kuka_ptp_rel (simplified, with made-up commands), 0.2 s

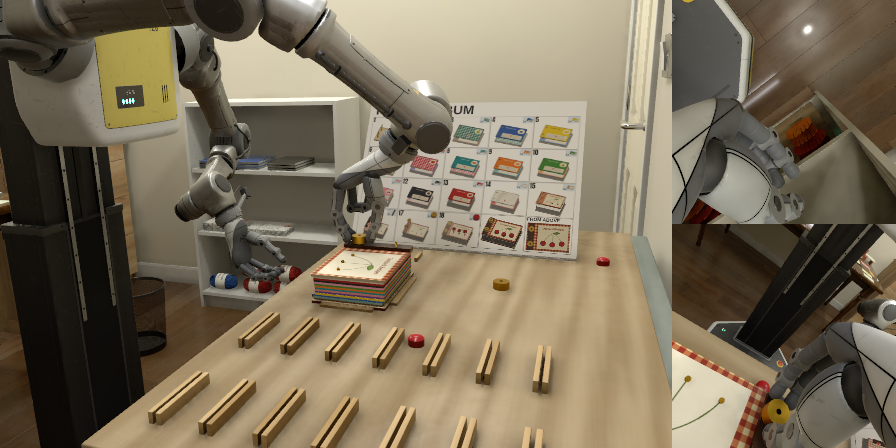R joints 95 23 -127 59 -25 81 32, 577 -44 923, 0 0 -100, -100 9 0, 22, tips 15 31 135, 26 69 135, 7 68 136, -11 43 71. L joints -14 51 -75 128 -36 -71 -92, 275 232 752, 94 0 -34, 34 1 94, 14, tips 16 -36 134, 25 -66 136, 6 -66 135, -11 -67 131. Torso joints 771. Base. Camera 915 -982 1198, -36 90 -25, 93 37 -4

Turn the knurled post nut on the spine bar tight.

R: PTP_REL {A1 -0.65, A2 3.15, A3 0.95, A4 3.41, A5 2.74, A6 -5.56, A7 7.75}
R: GRIP(17.6)
R: SET_thumb({thumb_x 0.2, thumb_y 1.2, thumb_z -0.7})
R: SET_index({index_x 0.0, index_y 0.1, index_z 0.1})
R: SET_middle({middle_x 0.0, middle_y 0.1, middle_z -0.9})
L: PTP_REL {A1 0.01, A2 -0.07, A3 -0.03, A4 0.02, A5 -0.02, A6 -0.11, A7 -0.06}
L: GRIP(14.1)
